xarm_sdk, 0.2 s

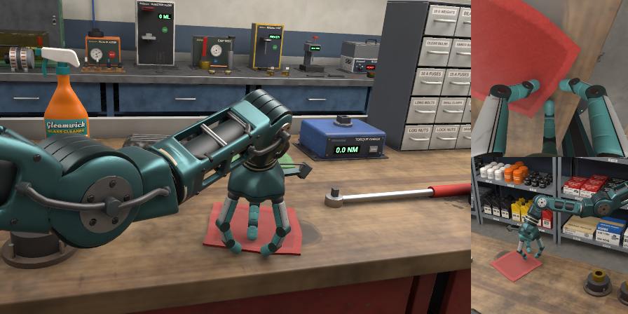R 587 366 917, 0 0 -100, -34 -94 0, 39, tips 0 -28 152, 24 14 152, -24 14 152. Camera 370 -221 1288, 27 90 -33, 96 -27 6
arm.set_servo_cartesian([587.0, 366.2, 916.9, -179.7, -0.1, -19.9])
arm.set_gripper_position(222)
arm.move_thumb(0.0, -27.8, 152.2)
arm.move_index(23.8, 13.7, 152.4)
arm.move_middle(-23.8, 13.8, 152.4)

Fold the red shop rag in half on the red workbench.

arm.set_servo_cartesian([586.9, 366.2, 913.5, -179.8, -0.1, -19.9])
arm.set_gripper_position(226)
arm.move_thumb(0.0, -28.2, 152.3)
arm.move_index(24.3, 13.7, 152.5)
arm.move_middle(-24.3, 13.7, 152.5)
